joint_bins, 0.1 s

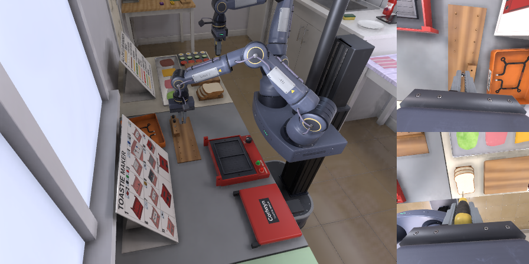R joints -31 -10 -36 105 -26 82 -1, 319 -354 1110, 0 0 -100, 0 -100 0, 29. L joints -46 69 -43 60 23 68 104, 563 -46 927, 0 0 -100, 100 0 0, 8. Torso joints 524. Base. Camera 662 840 1691, -14 -71 -69, -98 20 -1

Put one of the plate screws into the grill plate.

128 128 128 128 128 128 128 1 123 121 127 143 127 121 126 13 128 128 128 128
